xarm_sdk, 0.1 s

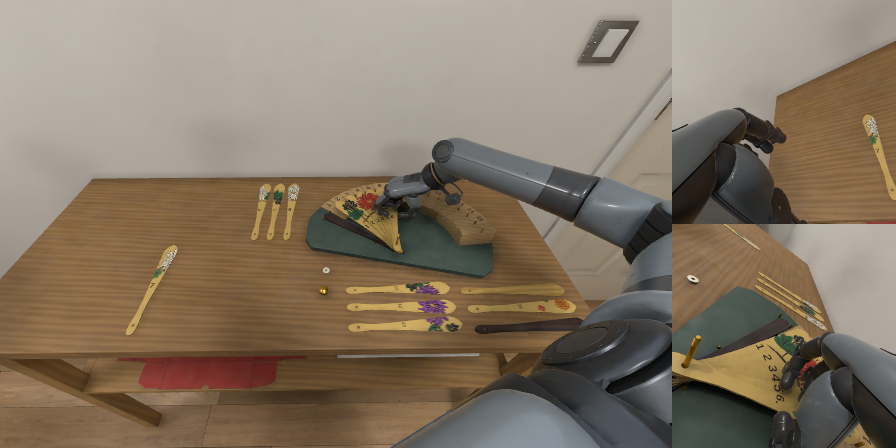R 556 -401 31, 5 8 -100, 68 73 9, 11, tips 17 27 108, 26 65 109, 6 44 75, -13 40 66. L 516 319 295, 0 0 -100, -100 0 0, 96, tips 17 13 122, 29 -106 123, 6 -107 125, -18 -107 121. Base. Head -25 46. Camera 123 -34 567, 63 -29 -72, -42 -91 0
right.set_servo_cartesian([556.1, -401.2, 31.4, 174.7, -1.1, 137.2])
right.set_gripper_position(96)
right.move_thumb(16.8, 27.2, 107.6)
right.move_index(25.6, 65.4, 109.4)
right.move_middle(5.6, 43.7, 74.8)
right.move_ring(-13.1, 40.4, 66.3)
left.set_servo_cartesian([515.9, 319.3, 295.3, 179.9, -0.1, -90.1])
left.set_gripper_position(850)
left.move_thumb(16.8, 12.6, 122.0)
left.move_index(29.1, -106.0, 123.5)
left.move_middle(5.6, -106.9, 124.6)
left.move_ring(-18.0, -107.0, 121.0)
base.move(0.0, 0.0, 0.0)
head.move(-25.1, 45.9)

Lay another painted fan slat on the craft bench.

right.set_servo_cartesian([555.3, -400.8, 30.2, 174.9, -1.1, 137.2])
right.set_gripper_position(97)
right.move_thumb(16.5, 27.3, 107.6)
right.move_index(26.1, 65.4, 109.3)
right.move_middle(5.6, 43.7, 74.7)
right.move_ring(-13.3, 40.2, 65.9)
left.set_servo_cartesian([515.9, 319.5, 295.0, 179.9, -0.1, -90.1])
